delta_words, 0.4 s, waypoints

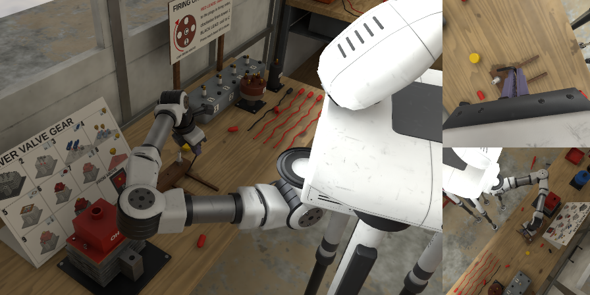R -35 818 950, 27 94 23, 65 0 -76, 5. Base. Camera 957, 3 64 76, 100 -5 0

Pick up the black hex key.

R left 58 up 10 near 43 tipaway 13 ccw 31 tipright 8 close 4 B500500500
